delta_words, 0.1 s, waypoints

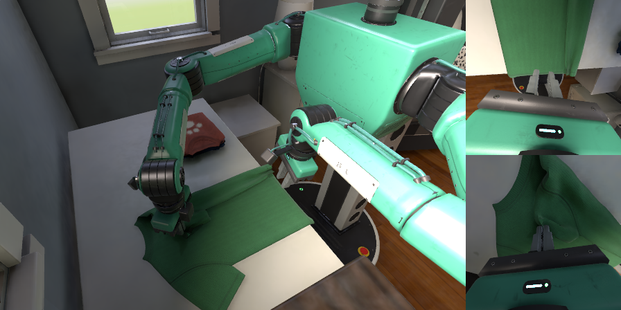R -136 595 378, 2 100 8, 26 -8 96, 2. L 132 515 475, -14 98 17, -31 -21 93, 19. Base. Camera 628, 0 67 74, 100 0 0

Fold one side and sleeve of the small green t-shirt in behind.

R up 3 away 1 tipaway 1 tipright 1 open 13 L left 21 near 40 cw 4 tipleft 3 open 3 B500500500
